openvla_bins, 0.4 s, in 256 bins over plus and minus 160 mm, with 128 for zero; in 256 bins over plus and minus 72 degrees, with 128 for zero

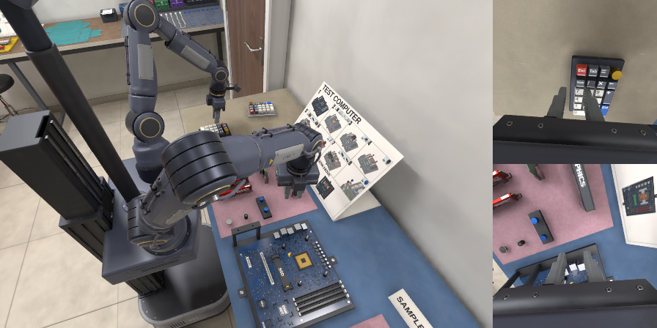R 143 92 773, 2 67 74, 100 -5 2, 29. L -138 -208 1147, -14 70 70, 29 71 -65, 28. Base. Camera 770, -2 -67 -74

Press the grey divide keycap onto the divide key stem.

128 128 128 128 128 128 66 112 89 145 132 148 127 64 128 128 128
